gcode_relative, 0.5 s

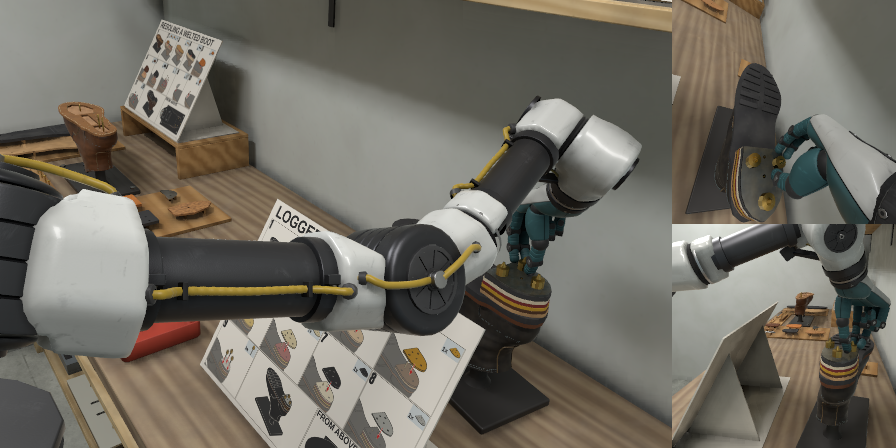R 523 -625 237, 0 0 -100, 98 19 0, 21, tips 14 28 124, 24 64 125, 6 64 125, -10 41 60, -22 40 54. Base. Camera -270 -427 658, 89 9 -44, 12 -99 4

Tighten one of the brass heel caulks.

G91 G1 X-0.3 Y-0.3 Z0.2 A0.1 B0.1 C-3.8 S0.0
M100 (thumb) 1.4 10.1 -1.3
M100 (index) -0.8 -7.3 -1.7
M100 (middle) 0.0 -6.0 -0.9
M100 (ring) 0.1 -1.0 4.7
M100 (little) 0.1 -1.4 4.9
